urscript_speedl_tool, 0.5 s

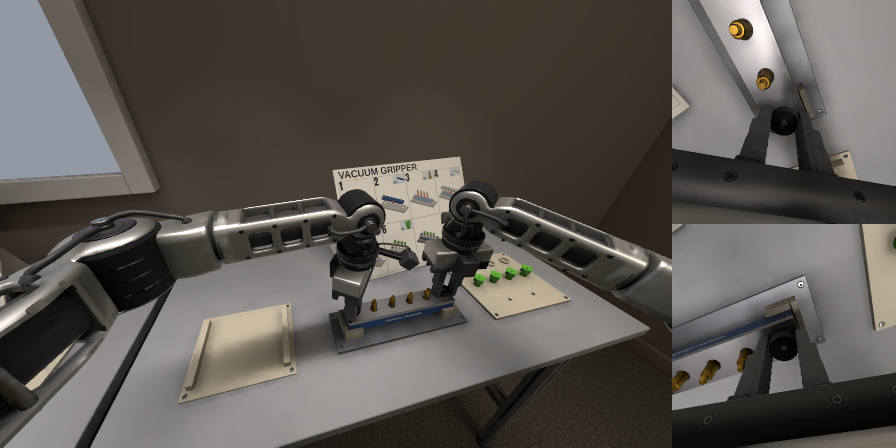R 234 366 348, 1 100 1, 99 -1 10, 25. L 36 364 299, 0 100 0, -38 0 -93, 25. Base. Camera 433, 0 50 87, 100 0 0

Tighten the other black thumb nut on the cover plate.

speedl(in_tool([0.001, 0.001, 0.000, 0.00, -0.01, 1.84]), a=5) # right
rq_move(255) # right
speedl(in_tool([-0.001, 0.001, 0.001, 0.00, 0.00, 1.83]), a=5) # left
rq_move(255) # left
set_base([0.000, 0.000, 0.000])
